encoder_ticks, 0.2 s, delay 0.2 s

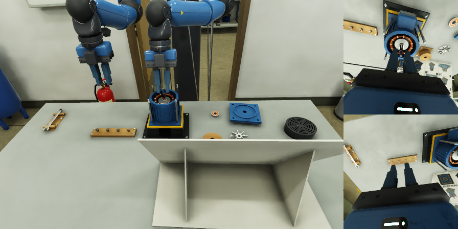R joints 10 5 106 0 -111 -10, 450 -281 201, 0 0 -100, 0 100 0, 23. L joints -42 14 87 -10 -90 41, 468 -81 173, 26 0 -97, 0 100 0, 19. Torso joints 840. Camera 1042 -4 525, -78 -7 -63, -5 100 -6
2163,2099,3259,2048,788,1931,23,1571,2209,3042,1937,1023,2515,19,840

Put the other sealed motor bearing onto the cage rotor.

2162,2100,3259,2048,787,1932,23,1606,2196,3132,1962,926,2471,26,840
